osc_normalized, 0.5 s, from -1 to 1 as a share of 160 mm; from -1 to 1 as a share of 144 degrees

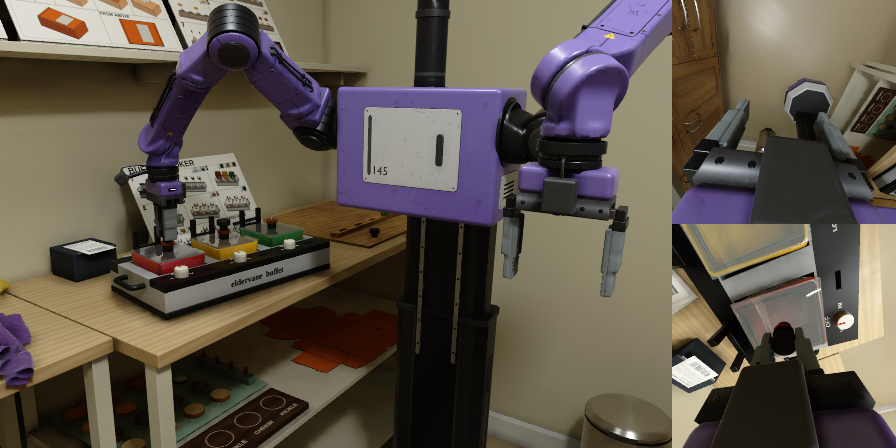R 269 -531 151, 0 0 -100, 31 95 0, 32. L 441 340 271, 0 0 -100, 0 -100 0, 94. Base. Camera 1078 453 472, -82 -53 -24, -55 84 1

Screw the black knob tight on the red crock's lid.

[0.000, 0.000, 0.000, -0.001, -0.001, -0.001, 0.08, 0.000, 0.000, 0.000, 0.000, 0.000, 0.000, -1.00, 0.000, 0.000, 0.000]
